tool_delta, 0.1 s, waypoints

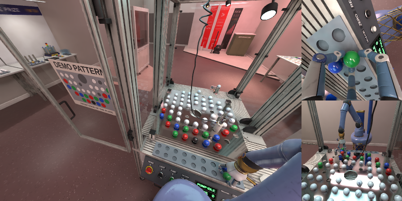R 464 744 185, 1 100 0, -99 1 -17, 38, tips 0 -27 145, 23 13 146, -24 13 146. Base. Head 20 39. Camera 778, 0 63 78, 100 0 0

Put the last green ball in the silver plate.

R487489434499499500486t500506498i491495497m509495497 B500500500 E495503
